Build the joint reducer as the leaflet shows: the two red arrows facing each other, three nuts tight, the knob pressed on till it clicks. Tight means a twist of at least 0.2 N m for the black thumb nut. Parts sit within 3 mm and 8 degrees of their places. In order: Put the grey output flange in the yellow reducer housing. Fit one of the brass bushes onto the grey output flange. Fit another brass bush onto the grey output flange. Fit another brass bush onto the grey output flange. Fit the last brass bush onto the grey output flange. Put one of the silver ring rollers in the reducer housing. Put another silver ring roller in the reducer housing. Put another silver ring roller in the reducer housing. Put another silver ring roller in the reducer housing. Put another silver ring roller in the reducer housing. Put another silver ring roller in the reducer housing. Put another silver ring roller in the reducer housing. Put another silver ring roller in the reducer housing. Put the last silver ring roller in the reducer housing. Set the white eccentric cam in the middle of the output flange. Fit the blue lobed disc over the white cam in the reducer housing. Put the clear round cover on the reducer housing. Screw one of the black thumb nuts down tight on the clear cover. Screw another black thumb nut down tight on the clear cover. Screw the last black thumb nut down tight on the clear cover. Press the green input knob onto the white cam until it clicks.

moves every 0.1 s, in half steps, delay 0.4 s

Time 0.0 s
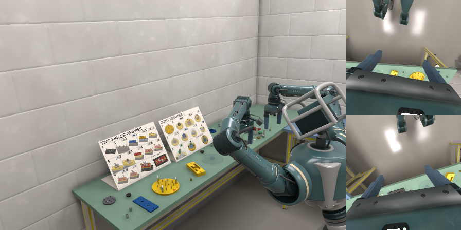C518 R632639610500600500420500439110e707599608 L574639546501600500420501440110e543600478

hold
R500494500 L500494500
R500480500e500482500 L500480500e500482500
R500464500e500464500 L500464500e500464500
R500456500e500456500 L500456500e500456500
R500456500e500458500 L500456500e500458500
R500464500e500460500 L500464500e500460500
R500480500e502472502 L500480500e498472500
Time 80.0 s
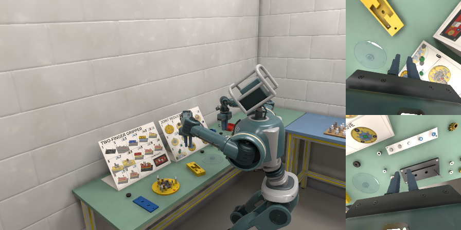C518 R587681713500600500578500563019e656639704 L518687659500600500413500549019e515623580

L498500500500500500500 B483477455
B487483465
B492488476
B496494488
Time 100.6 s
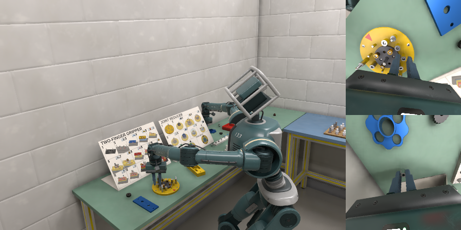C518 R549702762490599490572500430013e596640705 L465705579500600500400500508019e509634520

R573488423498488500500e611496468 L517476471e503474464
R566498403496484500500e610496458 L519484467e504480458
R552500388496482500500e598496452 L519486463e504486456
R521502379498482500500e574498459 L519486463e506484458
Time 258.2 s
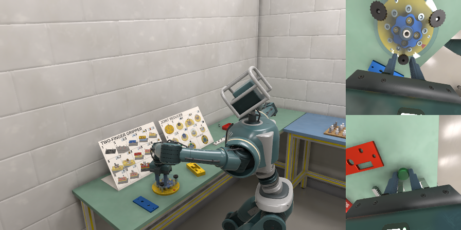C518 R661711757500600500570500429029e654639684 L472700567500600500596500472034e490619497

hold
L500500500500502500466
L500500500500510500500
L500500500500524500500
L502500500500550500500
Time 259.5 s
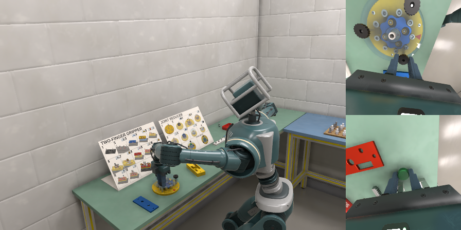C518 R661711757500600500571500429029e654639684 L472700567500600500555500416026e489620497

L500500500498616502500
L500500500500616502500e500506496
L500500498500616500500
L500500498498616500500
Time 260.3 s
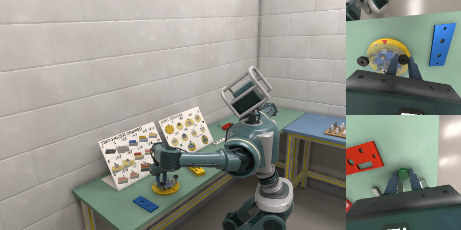C518 R661711757500600500570500429029e654639684 L472700567500600501407501464026e489624495

L500500498498616500500
L500500500498616500500
L500500498500616500500e500506498
L500500498500616500500
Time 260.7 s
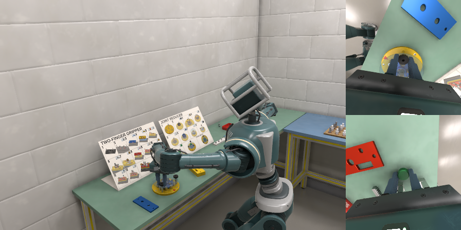C518 R661711757500600500570500429029e654639684 L472700567500600501413500550026e489626495

L500500498498616502500e500502500
L500500498498616502500
L500500498498616500500
L500500498498616500500e500502498
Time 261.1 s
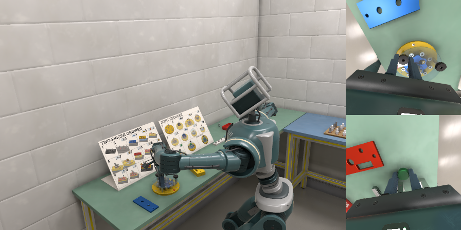C518 R661711757500600500571500429029e654639684 L472700567500600501484499599026e488627494

L500500498498608500500
L500500498498568500500
hold
hold
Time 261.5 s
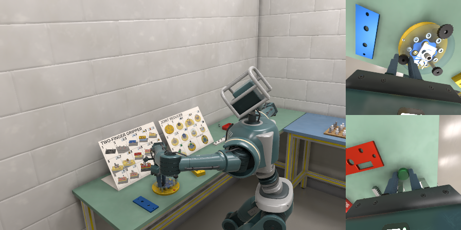C518 R661711757500600500571500429029e654639684 L472700567500600501567499574026e488629494

hold
L500500498500490500510
L500500498500476500508
L500500498500450500500e500492504
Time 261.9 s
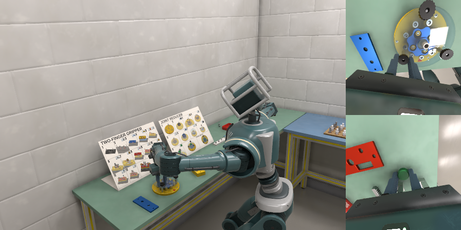C518 R661711757500600500570500429029e654639684 L472700567500600500591500541026e488629494

L500500502500424500500
L500500502500402500500
L500500500500390500500e500496502
L500500500500386500500
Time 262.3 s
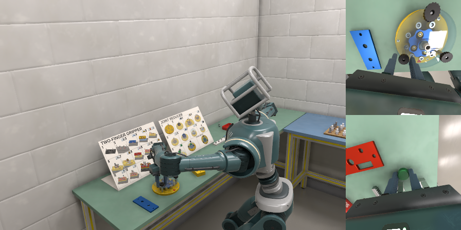C518 R661711757500600500571500429029e654639684 L472700566500600501585499553034e488630494

L500498502500384500500e500492504
L500500500500384500500
L500500500500384500500e502488500
L500500500500384500500
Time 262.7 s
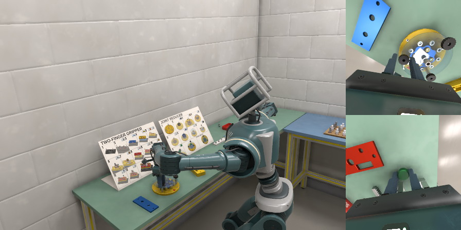C518 R661711757500600500570500429029e654639684 L472700567500600500524500597034e488628494

L500500500500384500500
L500500500500384500500e500494502
L500500500500384500500
L500500500500384500500e502490500
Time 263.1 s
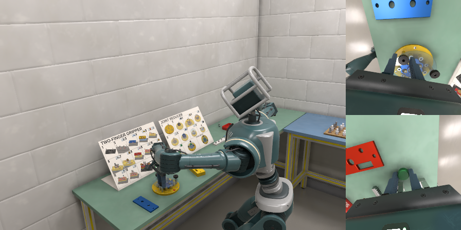C518 R661711757500600500571500429029e654639684 L472700567500600500440500580034e489627495

L500502500500384500500
L500498502500384500500
L502500500502384500500e502490500
L500500500502384500500
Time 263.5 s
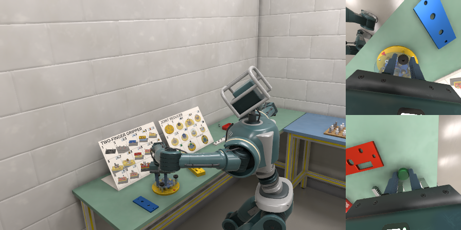C518 R661711757500600500570500429029e654639684 L472700567500600500400500503034e489625495

L500500500500384500500
L500500500500384500500e502488502
L500500500500384500500
L500500500502384500500e502488504
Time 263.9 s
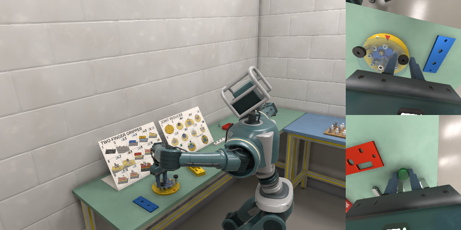C518 R661711757500600500570500429029e654639684 L472700567500600500435500424034e489624495

L500500500502384500500
L502500500500384500500
L500500500500384500500e502486506
L500500500502384500500
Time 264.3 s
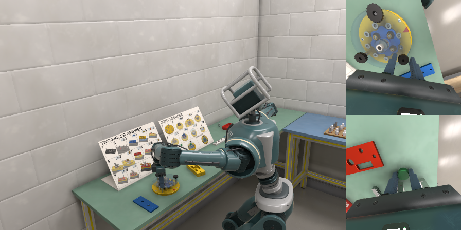C518 R661711757500600500570500429029e654639684 L472700567500600500518500402034e489622496

L500498500502392500500
L500500498500434498500
L500500500500478500500
hold
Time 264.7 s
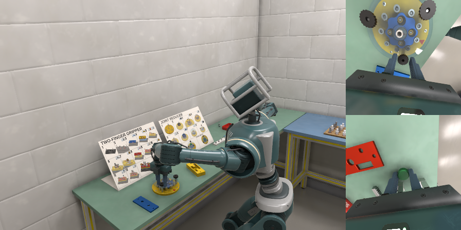C518 R661711757500600500571500429029e654639684 L472700567499600500588501452034e489619497

hold
L500500500500510500466
L500500500500524500500e500496502
L500500500500550500500
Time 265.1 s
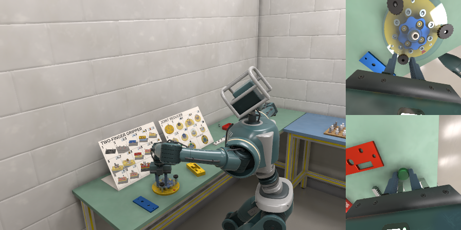C518 R661711757500600500570500429029e654639684 L472700567500600500600500491034e490618497

L502500500500576500500
L502500500500596500500
L502500500498610500500e498508500
L502500500498616500500
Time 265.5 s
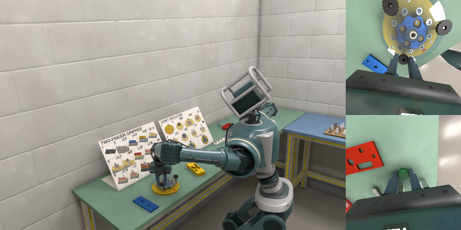C518 R661711757500600500570500429029e654639684 L472700567500600500597500477026e490618497

L502500500498618500500e498510500
L502500500498618500500
L502500500498616500500e498508500
L502500500498616498500
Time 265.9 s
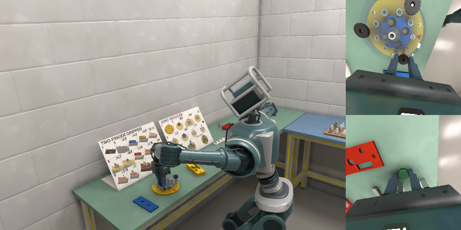C518 R661711757500600500570500429029e654639684 L472700567499600501555501417026e489620496

L502500498498616500500e498508502
L502500498498616500500
L502500498498616500500e500504498
L500500498498616500500
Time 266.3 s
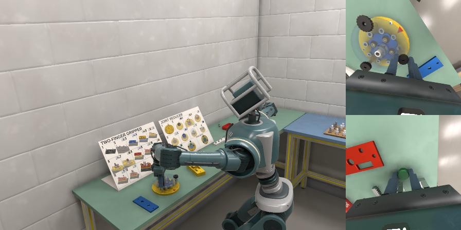C518 R661711757500600500570500429029e654639684 L472700567500600501469501405026e489622496

L500500498498616500500
L500500498498616502500e500504496
L500500498498618502500
L500500498498618502500
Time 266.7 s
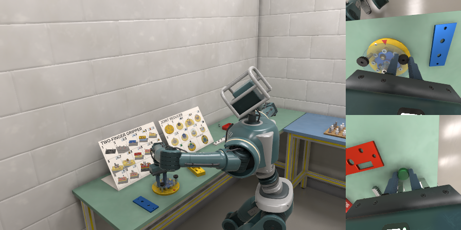C518 R661711757500600500571500429029e654639684 L472700567500600501407501464026e489624495

L500500498500616500500e500504498
L500500498500616500500
L500500498498616500500
L500500498498616502500e500500500
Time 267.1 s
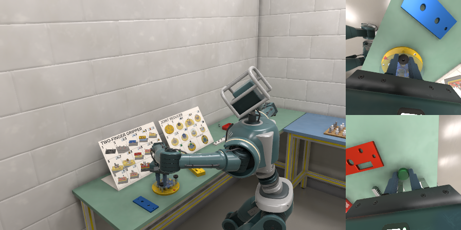C518 R661711757500600500570500429029e654639684 L472700567500600500414500551026e489626495

L500500498500616502500
L500500498498616500500
L500500498498616500500e500504498
L500500498498616500500
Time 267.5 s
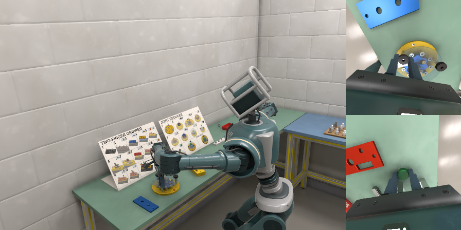C518 R661711757500600500570500429029e654639684 L472700567500600501485500599026e488628494

L500500500498608500500
L500500500500568500500
hold
hold
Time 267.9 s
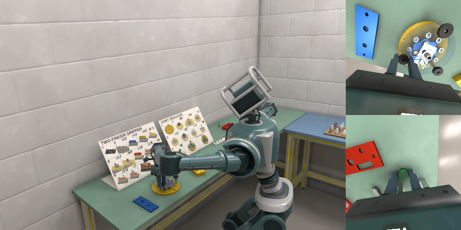C518 R661711757500600500571500429029e654639684 L472700567500600501567499574026e488629494

L500500500500500500500
hold
L500500500500498500510
L500500500500490500508e500492504
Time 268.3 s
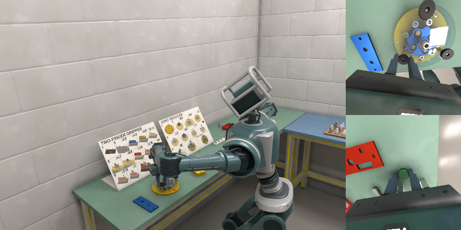C518 R661711757500600500571500429029e654639684 L472700567500600501591500541026e488630494

L500500500500478500500
L500500500500452500500
L500500500500424500500
L500500500500402500500e500494502
L500500500500390500500
L500498500500386500500e500494504
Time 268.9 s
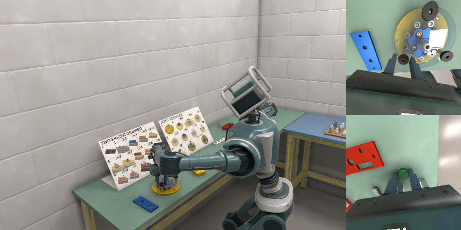C518 R661711757500600500570500429029e654639684 L472700567500600500588500548034e488629494

L500500500500384500500
L500500500500384502500e500494504
L500500500500384500500
L500500500502384500500e500492504
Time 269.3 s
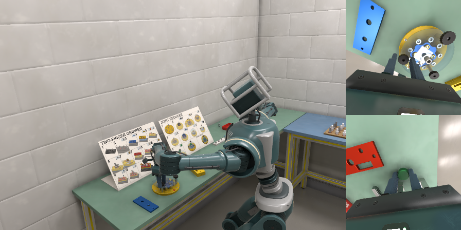C518 R661711757500600500570500429029e654639684 L472700567500600500536500593034e488628494

L500500500502384500500
L500500500500384500500e500494504
L500500500500384500500
L500500500500384500500e500490506
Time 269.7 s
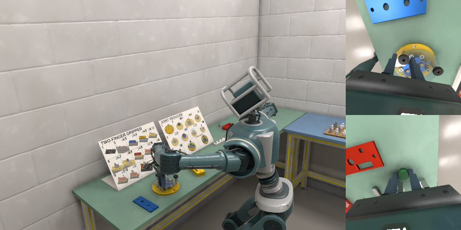C518 R661711757500600500571500429029e654639684 L472700567500600500450500586034e488627495

L500500500502384500500
L500500500502384500500e502490502
L500500500500384500500
L500500500500384498500
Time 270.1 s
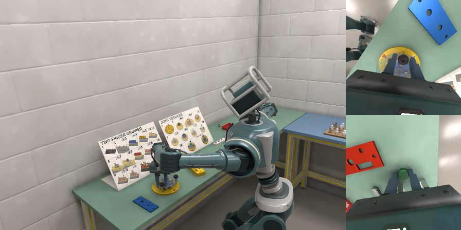C518 R661711757500600500571500429029e654639684 L472700567500600500401500515034e489626495

L500500500502384500500e502490500
L500500500502384500500
L500498500500384500500
L500500500500384500500e500490506
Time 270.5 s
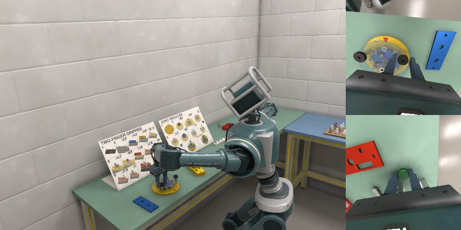C518 R661711757500600500571500429029e654639684 L472700567500600500426500433034e489624496

L500500500500384500500
L502500500502384500500e502488504
L500500500502384500500
L500500500500384500500e502488506
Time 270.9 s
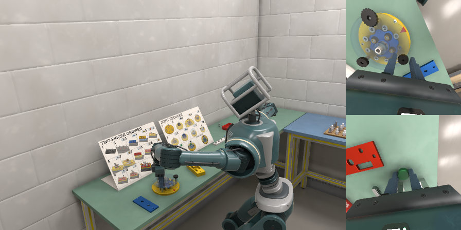C518 R661711757500600500570500429029e654639684 L472700567500600500506500400034e489622496

L500500500500392500500
L500500500500432500500
hold
hold
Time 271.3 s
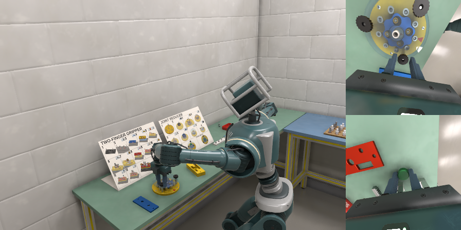C518 R661711757500600500571500429029e654639684 L472700567500600500582500442034e489620497

hold
L500500500500510500466
L500500500500524500500
L500500500500550500500e500500498
